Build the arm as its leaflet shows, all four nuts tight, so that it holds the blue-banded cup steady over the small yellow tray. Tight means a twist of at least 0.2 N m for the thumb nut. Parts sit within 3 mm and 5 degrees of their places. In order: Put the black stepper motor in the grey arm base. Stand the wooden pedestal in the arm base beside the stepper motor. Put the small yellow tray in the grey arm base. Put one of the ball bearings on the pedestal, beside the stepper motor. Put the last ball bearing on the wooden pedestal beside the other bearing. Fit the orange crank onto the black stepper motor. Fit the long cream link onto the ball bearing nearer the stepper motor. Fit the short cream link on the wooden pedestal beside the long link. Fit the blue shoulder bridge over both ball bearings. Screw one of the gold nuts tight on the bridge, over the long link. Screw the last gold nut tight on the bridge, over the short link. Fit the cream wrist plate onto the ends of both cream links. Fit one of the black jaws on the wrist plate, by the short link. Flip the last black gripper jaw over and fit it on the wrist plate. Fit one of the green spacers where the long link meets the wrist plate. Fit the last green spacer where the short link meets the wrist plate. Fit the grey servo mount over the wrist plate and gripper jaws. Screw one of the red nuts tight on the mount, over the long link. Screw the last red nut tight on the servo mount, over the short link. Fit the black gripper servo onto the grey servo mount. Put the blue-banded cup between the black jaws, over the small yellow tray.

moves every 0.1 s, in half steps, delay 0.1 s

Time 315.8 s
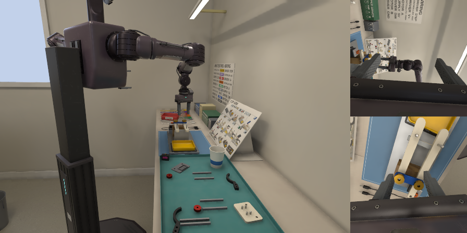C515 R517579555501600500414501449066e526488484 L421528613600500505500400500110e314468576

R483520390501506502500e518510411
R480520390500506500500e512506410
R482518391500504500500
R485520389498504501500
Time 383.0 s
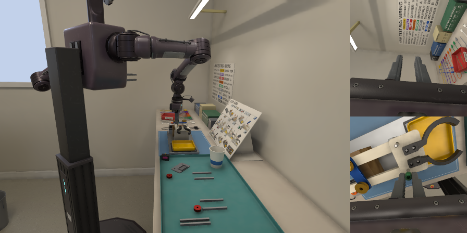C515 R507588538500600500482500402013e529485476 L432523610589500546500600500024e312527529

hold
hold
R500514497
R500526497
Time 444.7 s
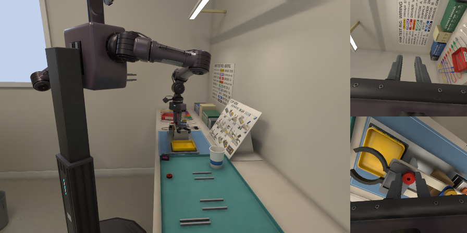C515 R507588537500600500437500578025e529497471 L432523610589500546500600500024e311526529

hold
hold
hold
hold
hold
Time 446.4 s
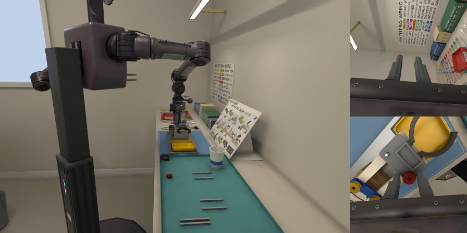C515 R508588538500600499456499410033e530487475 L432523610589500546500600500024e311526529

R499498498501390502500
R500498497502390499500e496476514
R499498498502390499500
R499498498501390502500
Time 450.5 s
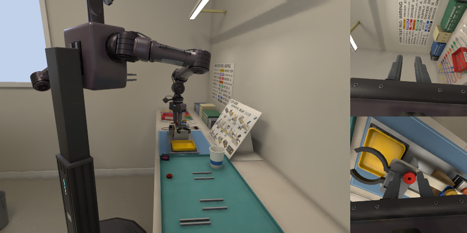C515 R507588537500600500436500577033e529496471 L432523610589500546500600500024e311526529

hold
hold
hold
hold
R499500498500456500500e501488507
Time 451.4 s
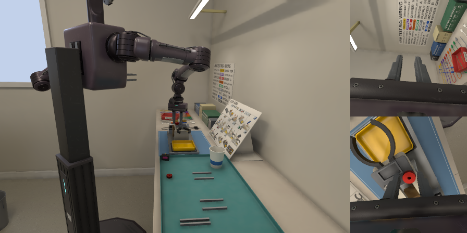C515 R508588538500600500403500524033e529494473 L432523610589500546500600500024e311526529

R500498497500392500500
R500500497500394500500
R499500498500394500500e499482511
R499498498502394499500
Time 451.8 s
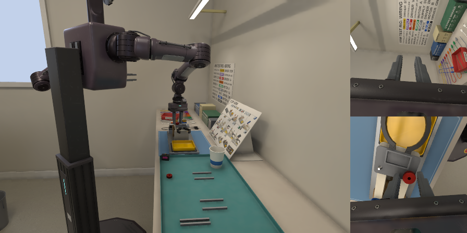C515 R508589538499600499422499438033e530489475 L432523610589500546500600500024e311526529

R499498498502392499500e499476508
R499498498501392502500
R500498497500392500500
R500498497500394500500e497478513
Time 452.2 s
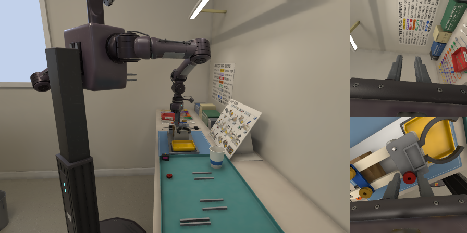C515 R508588538499600500482500402033e529485476 L432523610589500546500600500024e311527529

R497500497500394500500
R499498498501394502500e496472514
R499500496501392502500
R500498497502392499500
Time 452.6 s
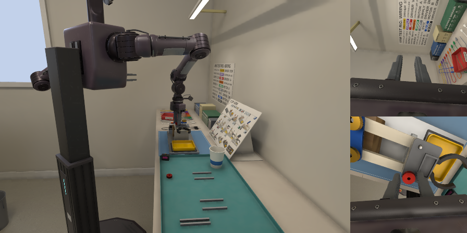C515 R508588538499600500559500419033e529480479 L432523610589500546500600500024e311526529

R499500498500400500493
R500500500500438500500
R502498499
hold
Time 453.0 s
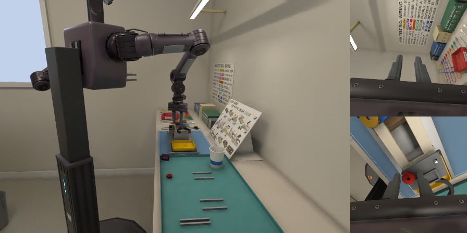C515 R508588538500600499594500465027e528476481 L431523610589500546500600500024e311526529

R499498496501500502493
hold
R497498497500500500493
hold
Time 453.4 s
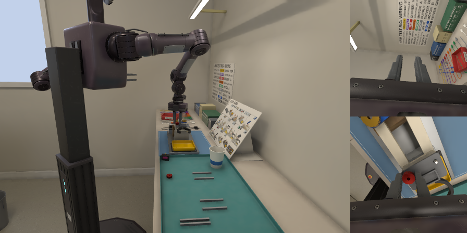C515 R508588538499600500594500465025e528476480 L432523610589500546500600500024e311526529

hold
R500500497
hold
R500498497500508500500
R500498497500540500500
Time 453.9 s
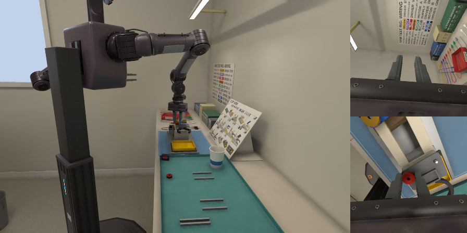C515 R507588538499600500593500464025e528476480 L431523610589500546500600500024e311526529

R500500497500576500500e502514496
R502498496500592500500
R502498496500596500500
R500500497499596498500
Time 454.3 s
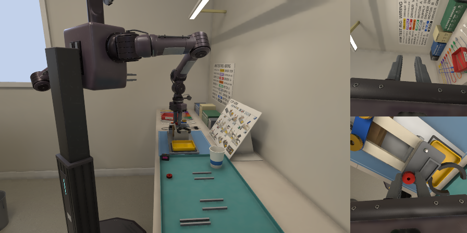C515 R508588538499600500560500420025e528479479 L431523610589500546500600500024e311526529

R500500497499596498500
R499498496500596500500e504516492
R499498496500596500500
R499500496499596498500
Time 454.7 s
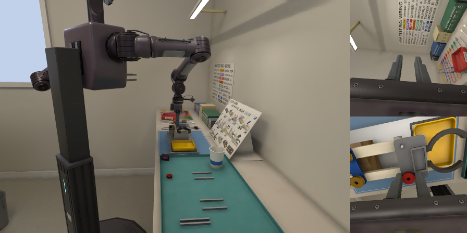C515 R508588537499600500491500400025e529483476 L432523610589500546500600500024e311526529

R499498496500590500510
R499498496500554500508
R500498497500518500500
hold
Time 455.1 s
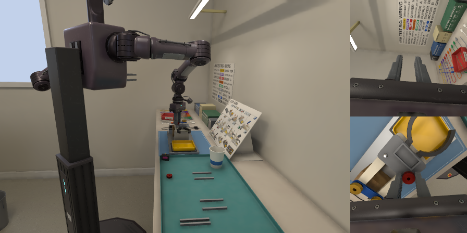C515 R508588537500600500443500418032e530487474 L432523610589500546500600500024e311526529

hold
hold
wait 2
R499500498500472500500e499490506
R499500498500442500500
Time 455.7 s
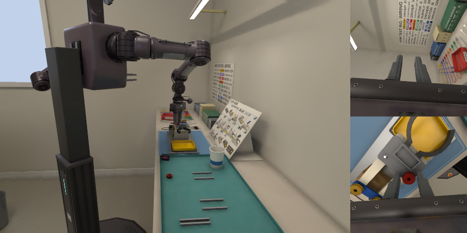C515 R508588537500600500443500418033e530487474 L432523610589500546500600500024e311526529

R499498498500432500500
R497498500500436500493
R499498498500460500500
hold
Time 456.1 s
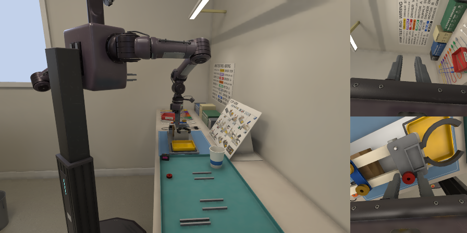C515 R508588538499600500486500401033e529485476 L432523610589500546500600500024e311527529

hold
hold
R500500497500500500493
hold
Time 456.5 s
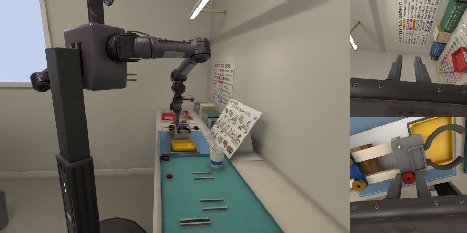C515 R508588537499600500492499400026e529484476 L432523610589500546500600500024e311527529

hold
hold
hold
R497500497500540500500e500502503
R499500496500578500500
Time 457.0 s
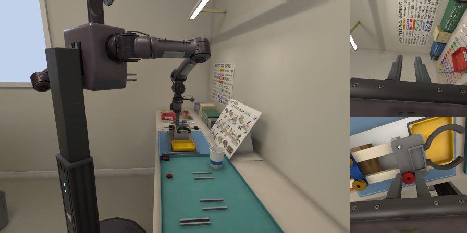C515 R508588538499600500488499401025e529484476 L431523610589500546500600500024e311527529

R500500497500592500500
R499500496500592500500
R499500498499592498500
R499500498500586500500e498512501
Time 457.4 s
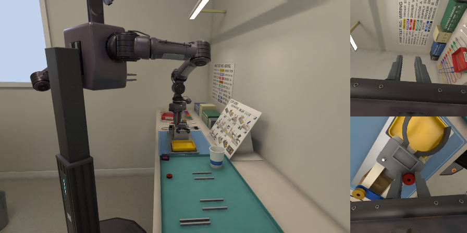C515 R507588537499600499423499436025e530489474 L432523610589500546500600500024e311526529

R500500500500556500500
hold
hold
hold
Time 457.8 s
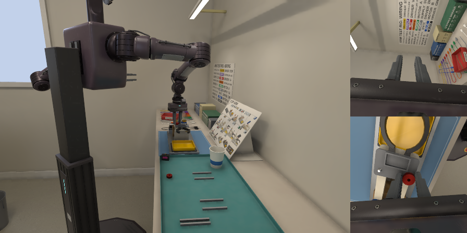C515 R507588537499600499410499457025e530489474 L431523610589500546500600500024e311526529

R500500500502500499512
hold
hold
hold
hold
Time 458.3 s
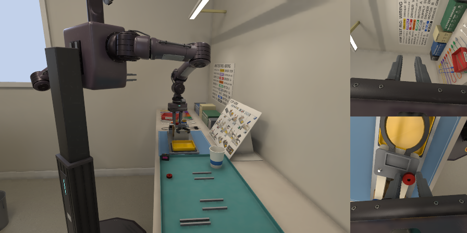C515 R507589537500600500410500457037e530489474 L432523610589500546500600500024e311526529

R500498497500500500500
hold
hold
R499498498
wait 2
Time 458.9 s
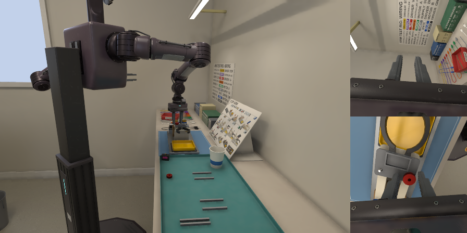C515 R507588537500600500410499457037e530489474 L432523610589500546500600500024e311526529

R496498501
R495498504502500499493
hold
hold
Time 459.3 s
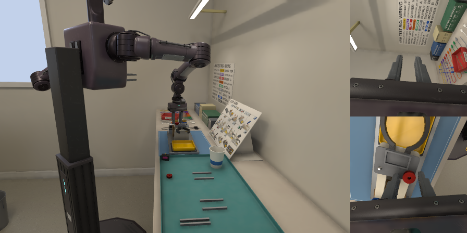C515 R507588538500600500409500457037e530489474 L432523610589500546500600500024e311526529

hold
R497500497500500500493
hold
R499498498500500500493
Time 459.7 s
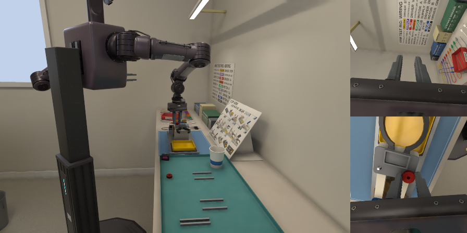C515 R507588538500600500409500458026e530489474 L432523610589500546500600500024e311526529

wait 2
R502500499
R504500499
hold
R504500499
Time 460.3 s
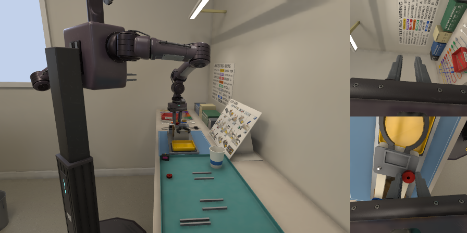C515 R507588538500600500410500457025e529489474 L431523610589500546500600500024e311526529

hold
hold
R503500497500548500500
R503500497500594500500
R502498499502610499500
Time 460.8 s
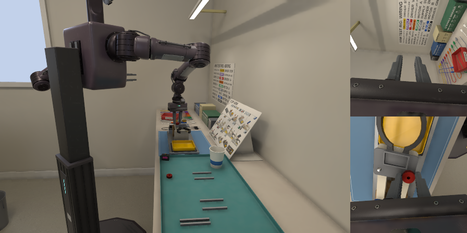C515 R507588538500600500405500470025e529490474 L431523610589500546500600500024e311526529

R504498499502604499504e499514498
R503500497500566500500
hold
R500500497500506500500
